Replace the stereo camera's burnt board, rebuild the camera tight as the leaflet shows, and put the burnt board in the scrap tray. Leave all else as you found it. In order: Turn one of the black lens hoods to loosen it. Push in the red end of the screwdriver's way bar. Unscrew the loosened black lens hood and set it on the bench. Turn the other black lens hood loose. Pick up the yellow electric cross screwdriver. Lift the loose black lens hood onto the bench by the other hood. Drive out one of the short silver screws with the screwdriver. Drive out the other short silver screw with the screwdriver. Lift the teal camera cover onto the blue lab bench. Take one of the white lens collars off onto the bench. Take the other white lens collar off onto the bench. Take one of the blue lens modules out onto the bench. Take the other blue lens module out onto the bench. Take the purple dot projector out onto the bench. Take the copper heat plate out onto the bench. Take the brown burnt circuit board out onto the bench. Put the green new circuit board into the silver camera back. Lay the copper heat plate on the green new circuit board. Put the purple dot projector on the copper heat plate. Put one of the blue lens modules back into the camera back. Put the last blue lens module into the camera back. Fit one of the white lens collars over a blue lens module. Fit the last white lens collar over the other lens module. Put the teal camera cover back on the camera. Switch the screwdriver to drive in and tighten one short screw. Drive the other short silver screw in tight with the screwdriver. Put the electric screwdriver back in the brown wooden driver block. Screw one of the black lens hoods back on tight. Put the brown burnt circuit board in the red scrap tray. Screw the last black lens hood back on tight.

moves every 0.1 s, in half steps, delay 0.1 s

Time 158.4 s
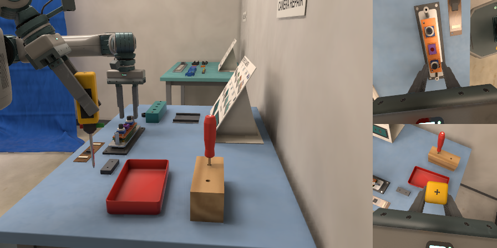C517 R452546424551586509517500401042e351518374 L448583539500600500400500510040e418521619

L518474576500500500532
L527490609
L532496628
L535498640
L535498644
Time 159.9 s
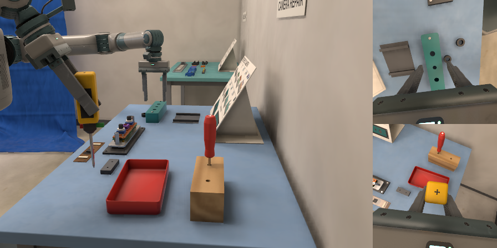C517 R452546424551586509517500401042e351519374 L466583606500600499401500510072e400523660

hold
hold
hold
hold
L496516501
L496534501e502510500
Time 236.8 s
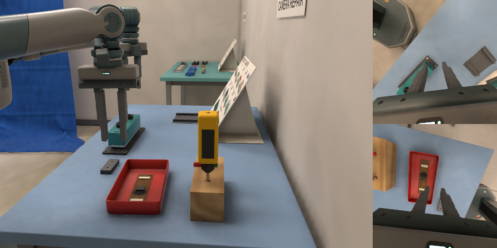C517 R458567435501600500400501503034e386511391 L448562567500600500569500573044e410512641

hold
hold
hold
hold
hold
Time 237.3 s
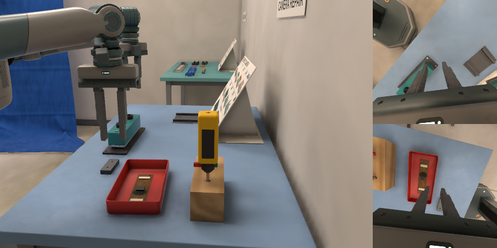C517 R458567435500600500400500503034e386511391 L448562566500600500569500573044e410512641

hold
hold
hold
hold
hold
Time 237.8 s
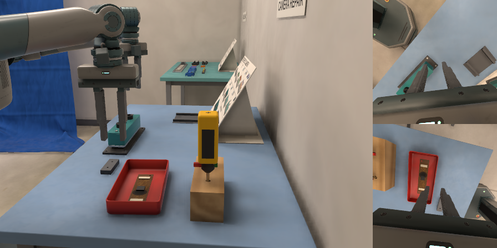C517 R458567435500600500400500503034e386511391 L448562566500600500569500573044e410512641

done
